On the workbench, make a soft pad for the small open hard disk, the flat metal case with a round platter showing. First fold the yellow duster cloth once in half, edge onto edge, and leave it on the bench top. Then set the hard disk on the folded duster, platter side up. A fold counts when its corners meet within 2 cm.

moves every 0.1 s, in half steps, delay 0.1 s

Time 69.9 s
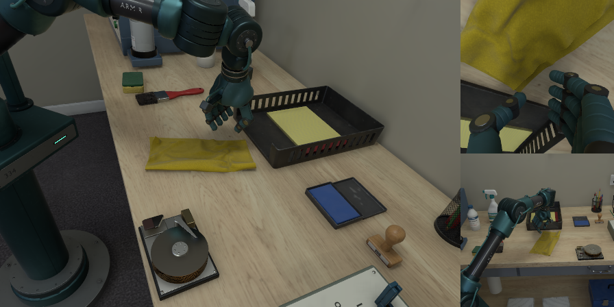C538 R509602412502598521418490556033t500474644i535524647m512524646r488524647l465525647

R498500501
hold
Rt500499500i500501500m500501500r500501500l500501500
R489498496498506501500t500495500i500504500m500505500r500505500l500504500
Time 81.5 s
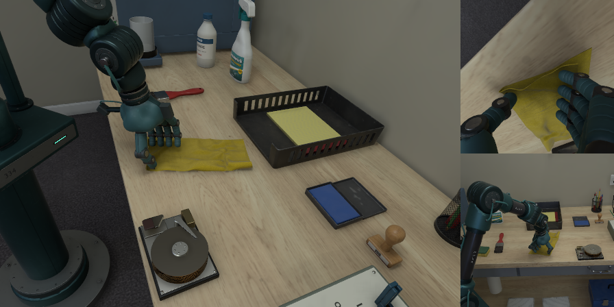C538 R467612389524597505518490598061t500459644i535537646m512539647r488538647l465539647

R496506508497490500500t500487500i500514500
R496506508498490501500t500487499i500513499
R497506510500490500500t500488499i500513500
R498504507499492498500t500494499i500510499
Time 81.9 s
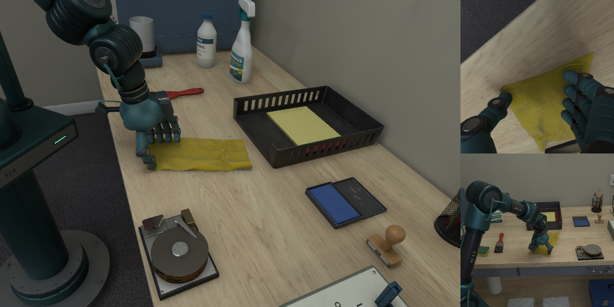C538 R466612391523597506512491599078t500450644i535549646m512546647r488546647l465546647

R498504504i500499500
R500504503500498500500t500498500i500496500
Rt500499500i500494501
Rt500501501i500494501
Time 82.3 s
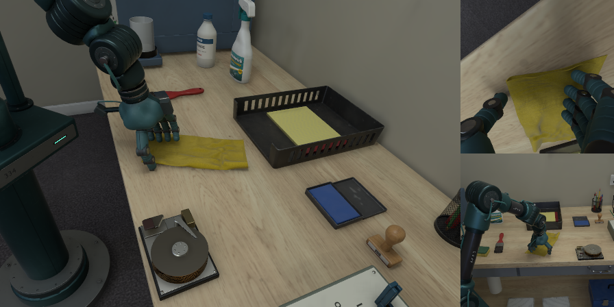C538 R466613392523597506509492599082t500446644i535552646m512546647r488547647l465546647

Rt500502501i500498501
Rt500507501i500497501m500499500r500499500l500498500
R500500500t500511500i500497500m500497500r500497500l500497500
R498492501t500513500i500495500m500496500r500496500l500496500
R500484500
R500480500t500498500i500498500m500503500r500502500l500503500
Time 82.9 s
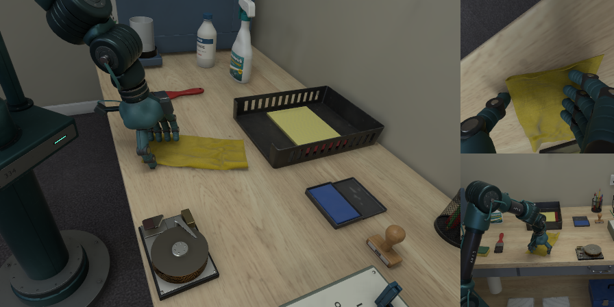C538 R466612392523597506509492599071t500455644i535548647m512543647r488544647l465543647

R500484500
hold
hold
hold
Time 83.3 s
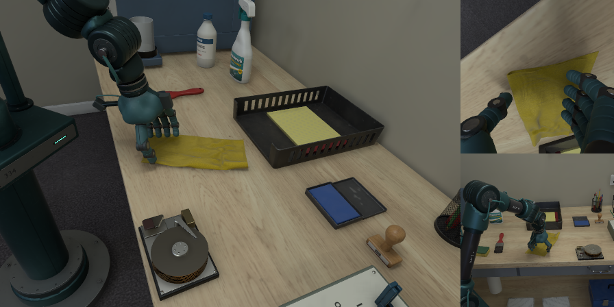C538 R466609392523597506509492599076t500452644i535547647m512546647r488546647l465546647

R499486496498500507500
R496470491496500515500t500495500i500503500m500504500r500504500l500504500
R494452485494500525500t500492500i500507500m500507500r500508500l500507500
R494446482494500529500t500489500i500510500m500510500r500510500l500510500
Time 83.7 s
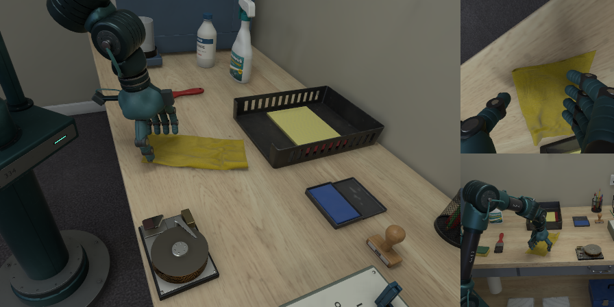C538 R465604390515599503509495599082t500449645i535549647m512550647r488549647l465550647

R495450484495502526500t500487500i500511500m500511500r500511500l500511500
R496464488496502521500t500487500i500511500m500511500r500511500l500512500
R498480494497500512500t500487500i500510500m500511500r500511500l500510500
Rt500489500i500508500m500511499r500511499l500508500
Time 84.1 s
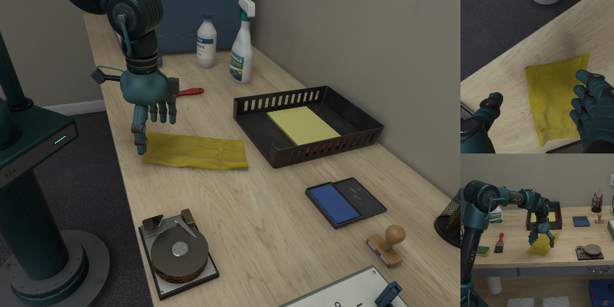C538 R464596388500600501510499599109t500436645i535563647m512563647r488563647l465563647

Ri500508500l500508500
Rt500495500m500504500
Rt500496500r500502500
hold
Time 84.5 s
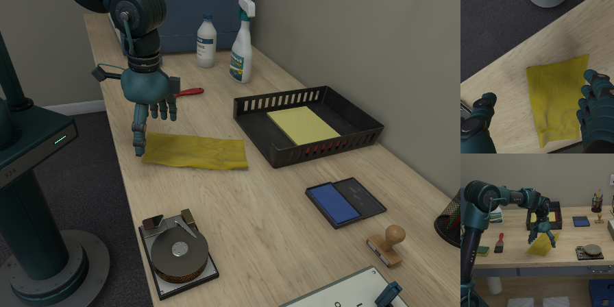C538 R464596387500600500510500600124t500429645i535571647m512571647r488571646l465571647

Rt500499500r500499501
R501500502499506498500t500506500i500497500m500496500r500495501l500496500
R501502504499514498500t500510500i500493500m500493500r500491500l500493500
R500502507498524497500t500510500i500490500m500490500r500489500l500490500
R503504510496532495500t500508499i500490499m500490499r500490499l500490499
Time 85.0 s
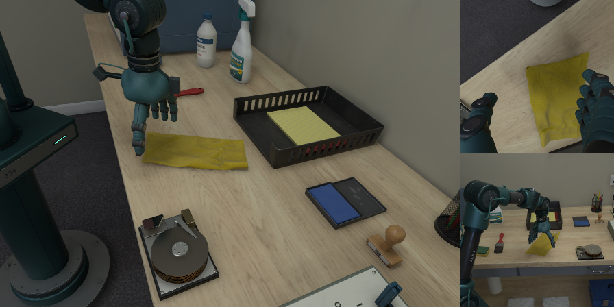C538 R464596388501600500516500599112t500434645i535566647m512566647r488564647l465566647

R504504512496538495500t500506499i500490499m500489499r500490499l500490499
R504506515496540495500t500506500i500490500m500490500r500490500l500490500
R502504513496542495500t500506499i500489500m500489500r500489500l500490500
R502504513496542495500t500507499i500489500m500489500r500489500l500489500
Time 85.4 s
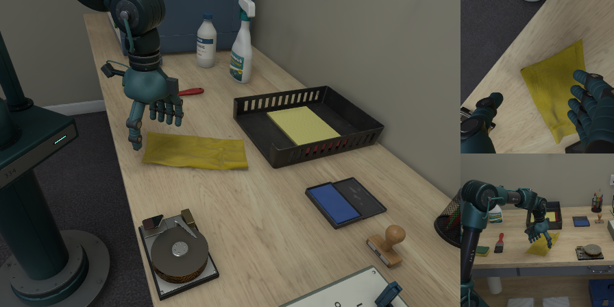C538 R464597390504600497541502591093t500441645i535553647m512553646r488551646l465553646

R505506514496540495500t500508499i500488500m500489500r500495500l500488500
R505506514496540495500t500509500i500495500m500495500r500495500l500495500
R504504512496542495500t500509500i500495500m500496500r500496500l500495500
R502504513496542495500t500510500r500496500
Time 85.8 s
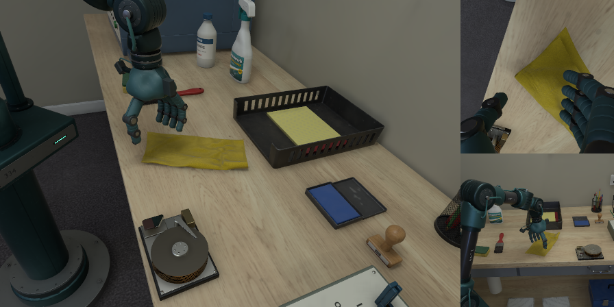C538 R465598393505600493566502575076t500448645i535542647m512542646r488543646l465542646

R504506515496540495500t500502500m500497500r500498500
R504508515496540495500t500509500i500495500m500494500r500495500l500494500
R504508515496540495500t500501500i500499500m500499500r500499500l500499500
R504508515495542494500t500504500i500501500m500501500
